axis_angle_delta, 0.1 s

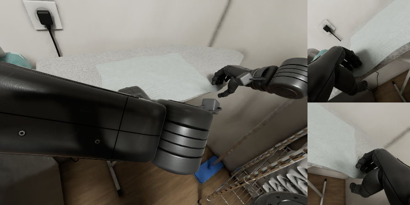R 406 -505 887, 26 -9 -96, 90 -32 28, 40, tips 15 19 124, 21 74 125, 4 75 125, -12 75 122, -27 77 109. L 420 -158 886, 30 -1 -95, -95 3 -30, 42, tips 15 -19 124, 21 -75 125, 4 -77 125, -12 -75 122, -27 -77 109. Camera 211 -51 1178, 55 -45 -70, -51 -85 15

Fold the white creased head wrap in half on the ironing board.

right position: -0.1 0.1 -0.2; rotation: -0.48 -0.88 -0.01 0.7; gripper: 4.0; thumb: 0.0 -0.1 0.0; index: 0.0 0.0 0.0; middle: 0.0 0.0 0.0; ring: 0.0 -0.1 -0.1; little: 0.0 0.0 0.0
left position: -0.8 0.1 -0.5; rotation: 0.08 1.00 0.04 0.9; gripper: 2.9; thumb: 0.0 0.0 0.0; index: 0.1 0.0 0.0; middle: 0.0 0.3 0.1; ring: 0.0 0.0 0.0; little: 0.0 0.0 0.0
